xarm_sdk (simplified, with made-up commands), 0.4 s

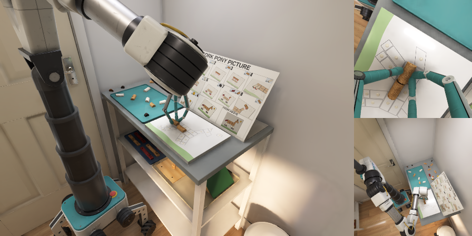R 367 -296 36, 1 0 -100, 99 -14 1, 12, tips 0 -29 199, 4 0 200, -4 0 200. Base. Camera -180 -805 532, 61 57 -55, 68 -73 0
arm.set_servo_cartesian([367.1, -295.8, 36.0, 179.6, -0.2, 81.8])
arm.set_gripper_position(58)
arm.move_thumb(0.0, -28.8, 198.8)
arm.move_index(4.1, 0.4, 200.1)
arm.move_middle(-4.1, 0.5, 200.0)
base.move(0.0, 0.0, 0.0)

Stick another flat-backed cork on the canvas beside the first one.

arm.set_servo_cartesian([366.3, -299.9, 27.3, 179.6, -0.2, 82.2])
arm.set_gripper_position(84)
arm.move_thumb(0.0, -20.1, 196.9)
arm.move_index(-10.7, -6.3, 194.0)
arm.move_middle(10.4, -6.2, 194.1)
